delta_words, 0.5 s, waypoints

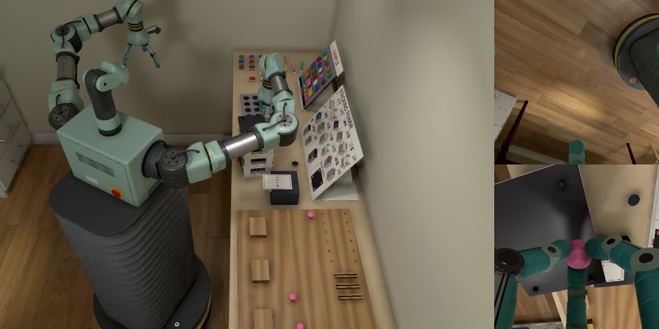R 106 1134 1299, -1 100 -1, 79 0 -61, 16, tips 0 -14 146, 15 9 146, -14 8 146. L -429 1083 1593, 0 100 0, 88 0 -48, 142, tips 0 82 147, 71 -41 147, -71 -41 147. Base. Camera 1391, 2 74 67, 100 -2 0

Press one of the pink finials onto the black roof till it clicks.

R left 10 down 13 away 57 tipaway 1 ccw 1 close 15t500520489i475486483m526485482 L left 1 B500500500
